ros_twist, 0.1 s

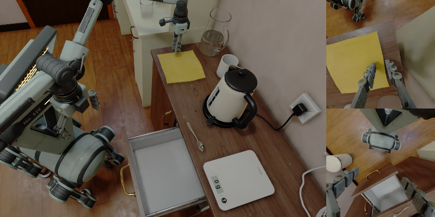R 333 20 964, 0 0 -100, 0 100 0, 116. L 383 629 841, 3 -3 -100, -68 73 -4, 30. Camera 670 -159 1563, -20 50 -84, 88 47 7

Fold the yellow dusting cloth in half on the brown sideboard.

right_twist: {linear: {x: 0.000, y: 0.000, z: 0.000}, angular: {x: 0.00, y: 0.00, z: 0.00}}
right_gripper: {position: 0.116}
left_twist: {linear: {x: 0.001, y: 0.010, z: -0.020}, angular: {x: 0.00, y: 0.00, z: 0.00}}
left_gripper: {position: 0.030}
